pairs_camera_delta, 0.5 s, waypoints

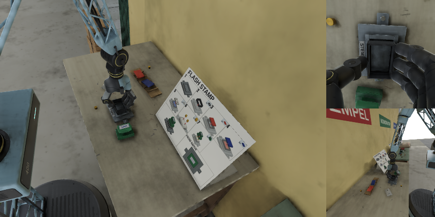R -215 -27 1012, -10 66 75, 88 -30 37, 46, tips 0 -36 175, 30 33 178, 0 33 178, -30 33 178. Base. Camera 1616, 8 -66 -75

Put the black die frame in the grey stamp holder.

position x=-3 y=+7 z=+10 rotation rx=+0.7 ry=-1.4 rz=+1.4 grip=-14 thumb thumb_x=+0 thumb_y=+9 thumb_z=-2 index index_x=+0 index_y=-5 index_z=-1 middle middle_x=+0 middle_y=-5 middle_z=-1 ring ring_x=+0 ring_y=-5 ring_z=-1 | base forward=+0 left=+0 turn_left=+0.0
